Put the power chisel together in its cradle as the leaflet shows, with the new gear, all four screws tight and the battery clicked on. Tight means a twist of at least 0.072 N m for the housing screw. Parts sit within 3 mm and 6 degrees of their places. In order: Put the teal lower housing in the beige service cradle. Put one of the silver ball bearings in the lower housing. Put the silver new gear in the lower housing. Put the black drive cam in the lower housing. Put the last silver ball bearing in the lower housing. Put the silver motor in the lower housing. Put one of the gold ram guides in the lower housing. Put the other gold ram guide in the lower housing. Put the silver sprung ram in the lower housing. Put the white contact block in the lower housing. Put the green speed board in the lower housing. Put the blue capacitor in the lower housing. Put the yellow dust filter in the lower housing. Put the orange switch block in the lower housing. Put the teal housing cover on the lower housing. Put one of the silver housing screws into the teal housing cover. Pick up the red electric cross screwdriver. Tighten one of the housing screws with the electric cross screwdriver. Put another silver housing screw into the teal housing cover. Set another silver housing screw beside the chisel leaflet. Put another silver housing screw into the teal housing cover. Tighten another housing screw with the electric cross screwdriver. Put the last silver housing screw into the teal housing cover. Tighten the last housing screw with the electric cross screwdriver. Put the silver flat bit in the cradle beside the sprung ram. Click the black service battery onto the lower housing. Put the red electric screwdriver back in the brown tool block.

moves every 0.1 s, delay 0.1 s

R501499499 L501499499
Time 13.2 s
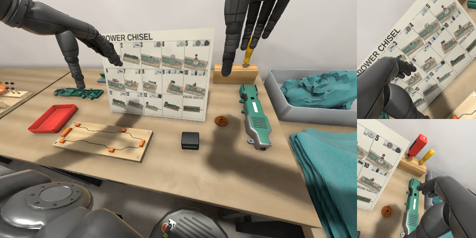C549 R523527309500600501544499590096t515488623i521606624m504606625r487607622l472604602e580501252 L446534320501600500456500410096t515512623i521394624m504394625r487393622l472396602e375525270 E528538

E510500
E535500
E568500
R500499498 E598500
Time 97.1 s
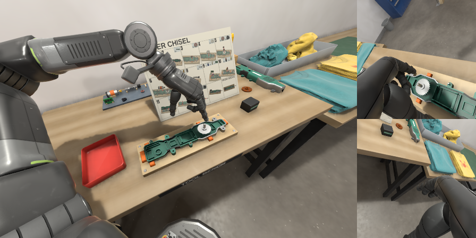C546 R602545241500600501521500598096t515488623i521606624m504606625r487607622l472604602e623547164 L500566317500600500403501526070t515511623i516396624m506456580r490460566l479461559e404519306 E529535

hold
Li500499500m500500497
hold
hold
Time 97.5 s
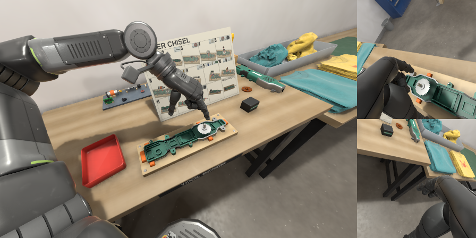C546 R602545241500600501521500598096t515488623i521606624m504606625r487607622l472604602e623547164 L500566317500600500403501526072t515512623i515394624m506457575r490460566l479461559e404519306 E529535

L489499500500496500500t500493502i500508502
L477498500500491500500t500487502i500511502
L465496499500486500500t500485500i500511501
L458495499500483500500t500489497i500511494
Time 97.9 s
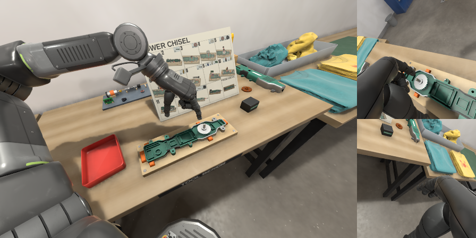C546 R602545241500600501521500598096t515488623i521606624m504606625r487607622l472604602e622547164 L492565317501600500401501514054t515500625i515406626m506457575r490460566l479461559e395523301 E529535

L454495499500482500500t500492493i500510490
L453496499500482501500t500491486i500511484
L454496498500482501500t501490485i501511487
L456496497499482501500t501490489i501510493
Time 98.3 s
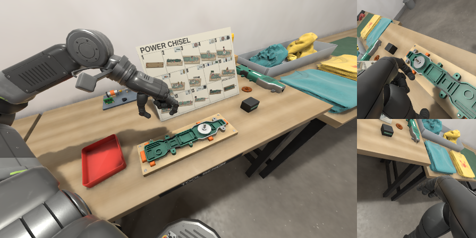C546 R602545241500600501521499598096t515488623i521606624m504606625r487607622l472604602e623547164 L472564316501600500401501485031t516486609i516423609m506457575r490460566l479461559e381540291 E529535

L458496499499482501500t500495495i500503498
L458497502500482501500t500497498i500503499
L461498510500482501500
L464499518500482501500t500497499i500504499m500500499r500500499l500500499
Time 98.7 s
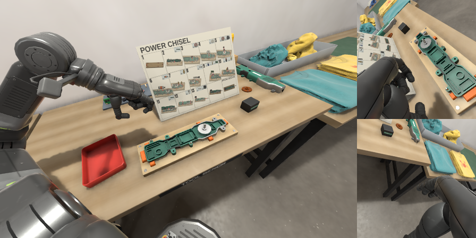C546 R602545241500600501521499598096t515488623i521606624m504606625r487607622l472604602e623547164 L457563317502600500407502463024t516481606i517427607m506457575r490460566l479461559e376560286 E529535

L468499523500482502500t500499500i500501500m500500499r500500501l501500500
L469500525500482502500i500501500r500500501
L470500525500482501500t500497500i500503500m500500499r500500499l500499499
L469500525500482501500t500501500i500500501m500500501r499500500l500500501e498508495
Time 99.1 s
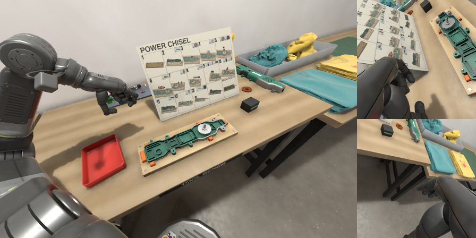C546 R602545241500600501521499598096t515488623i521606624m504606625r487607622l472604602e623547164 L444563327501600500420501441022t516479606i517429607m506457573r490460566l479461559e377568284 E529535

L468500525500482501500t500497500i500502500m500500499r500500499l499500500
L469499526500482501500t501500500i500498500m500500501r500500501l500500501
L470498526500482501500
L470500527500481501500
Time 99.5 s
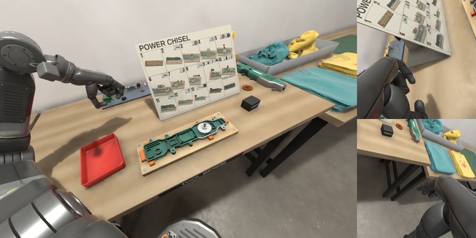C546 R602544240500600501521499598096t515488623i521606624m504606625r487607622l472604602e623546164 L431562336501600499438500422021t517478606i517429607m506457574r490460566l479461560e376569282 E529535

L474504530500482501500
L479508533501482501500
L485513538501482500500
L490516541501482500500
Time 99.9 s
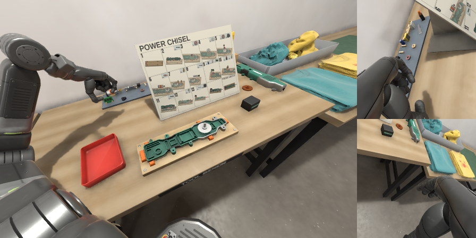C546 R602544240500600501521499598096t515488623i521606624m504606625r487607622l472604602e623546164 L421566350501600500460500408021t517479606i517428607m506457574r490460566l479461560e376568282 E529535

L491518542500482501500
L491517540501482501500
L492517539501482500500
L493517539501482500500
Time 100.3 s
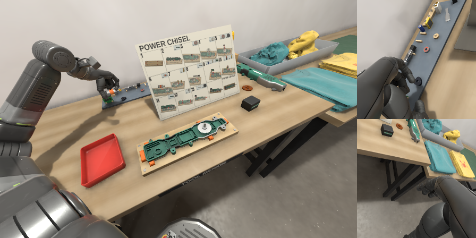C546 R602544240500600501521499598096t515488623i521606624m504606625r487607622l472604602e623546164 L417573367501600499485500401021t517479606i517428607m506457574r490460566l479461560e376560285 E529535

L493524536501483501500
L494529530501485501500
L497528520501489500500
L499521511501494500500
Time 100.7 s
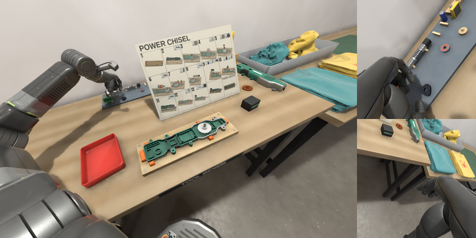C546 R602544240500600500521500598096t515488623i521606624m504606625r487607622l472604602e623546164 L414584379500600499506499400021t517479606i517428607m506457574r490460566l479461560e378552288 E529535

L500512504
L500503501501499500500
hold
hold
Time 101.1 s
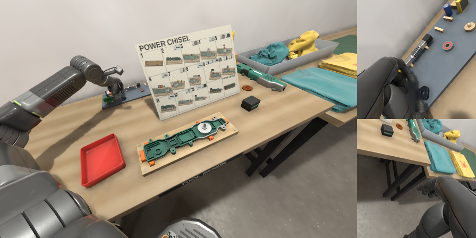C546 R602544240500600501521499598096t515488623i521606624m504606625r487607622l472604602e623546164 L414587381500600500509500400021t517479606i517428607m506457574r490460566l479461560e378552288 E529535

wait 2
L502499499
hold
L502499500
hold
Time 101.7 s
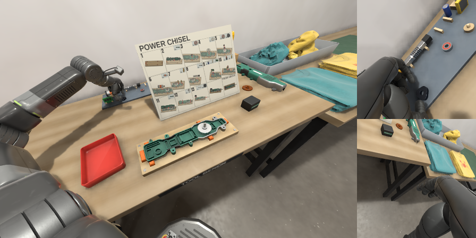C546 R602544240500600501521500598096t515488623i521606624m504606625r487607622l472604602e623546164 L415587381500600500509500400021t517479606i517428607m506457574r490460566l479461560e378551289 E529535

hold
hold
L500502499
L501505498
L501508498
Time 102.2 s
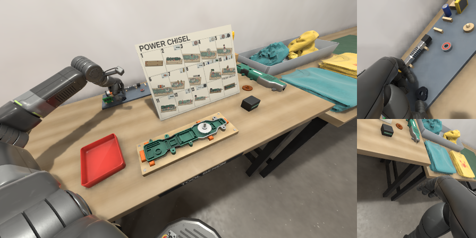C546 R602544240500600501521500598096t515488623i521606624m504606625r487607622l472604602e623546164 L415589380500600500509500400021t517479606i517428607m506457574r490460566l479461560e378552288 E529535

L501508499
L501508499
L501506499500501500500
L500504499
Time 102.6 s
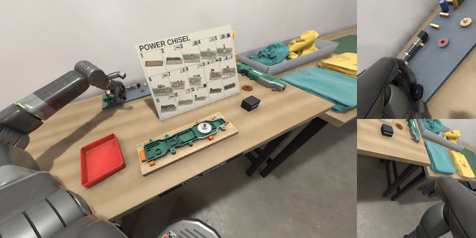C546 R602544240500600500521500598096t515488623i521606624m504606625r487607622l472604602e623546164 L415592380500600500508500400021t517479606i517428607m506457574r490460566l479461560e378553288 E529535

L500503499
hold
hold
Lt500497500i500502500
Lt500495500i500504500
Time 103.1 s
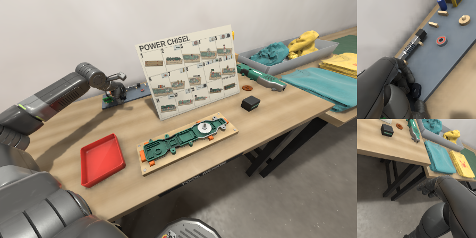C546 R602544240500600501521499598096t515488623i521606624m504606625r487607622l472604602e623546164 L415593380501600500508500400021t517478606i517428607m506457574r490460566l479461560e378553288 E529535

hold
Lt500497500i500504501
Li500504501
Lt500498500i500504501
